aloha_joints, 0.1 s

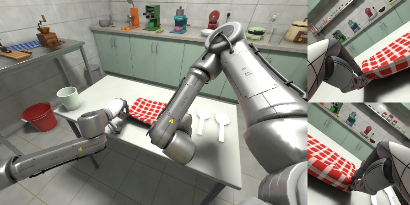R joints 97 48 -119 141 -140 116 -22, 472 -290 61, 40 -31 -87, 67 -55 50, 0, tips 16 37 136, 23 52 135, 7 48 68, -11 47 60. L joints 56 35 -73 110 2 -47 71, 644 -79 62, 39 -32 -87, -66 55 -50, 0, tips 17 -42 134, 18 -59 135, 7 -49 68, -11 -46 60. Torso joints 584. Head -21 39. Camera 136 -31 534, 72 -28 -63, -36 -93 0
[0.986, 0.617, -1.281, 1.923, 0.035, -0.824, 1.240, 0.00, 0.017, -0.042, 0.134, 0.018, -0.059, 0.135, 0.007, -0.049, 0.068, -0.011, -0.046, 0.060, 1.700, 0.831, -2.075, 2.460, -2.451, 2.026, -0.383, 0.00, 0.016, 0.037, 0.136, 0.023, 0.052, 0.135, 0.007, 0.048, 0.068, -0.011, 0.047, 0.060, 0.584, -0.372, 0.681]

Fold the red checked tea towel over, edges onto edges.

[0.927, 0.642, -1.287, 1.959, -0.018, -0.818, 1.246, 0.00, 0.018, -0.056, 0.129, 0.020, -0.044, 0.130, 0.007, -0.049, 0.068, -0.011, -0.046, 0.060, 1.714, 0.681, -2.151, 2.436, -2.359, 2.020, -0.216, 0.00, 0.019, 0.059, 0.129, 0.021, 0.038, 0.128, 0.007, 0.048, 0.068, -0.011, 0.047, 0.060, 0.584, -0.372, 0.681]
